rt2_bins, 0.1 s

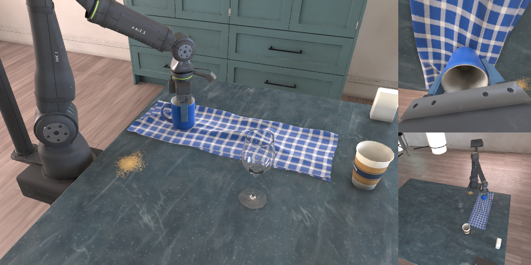R 327 242 65, -1 0 -100, 45 -89 0, 78. Camera 722 -646 675, -29 76 -58, 94 35 -1

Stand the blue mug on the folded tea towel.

0 128 128 126 128 128 128 1
